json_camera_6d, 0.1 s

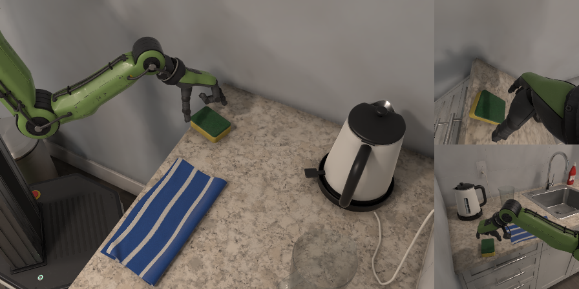R -28 -91 1197, 20 80 56, 87 -41 27, 63, tips 15 -6 124, 15 100 125, 7 43 74, -10 40 66. Camera 951, 0 -63 -78
{"arm": {"position": [-0.028, -0.091, 1.197], "rotation": [-0.448, -0.435, 0.781, 0.871, -0.410, 0.272], "gripper": 0.063, "thumb": [0.015, -0.006, 0.124], "index": [0.015, 0.100, 0.125], "middle": [0.007, 0.043, 0.074], "ring": [-0.010, 0.040, 0.066]}}

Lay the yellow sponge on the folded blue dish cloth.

{"arm": {"position": [-0.024, -0.090, 1.207], "rotation": [-0.474, -0.406, 0.781, 0.853, -0.433, 0.292], "gripper": 0.063, "thumb": [0.015, -0.006, 0.124], "index": [0.015, 0.100, 0.125], "middle": [0.007, 0.043, 0.074], "ring": [-0.010, 0.040, 0.066]}}
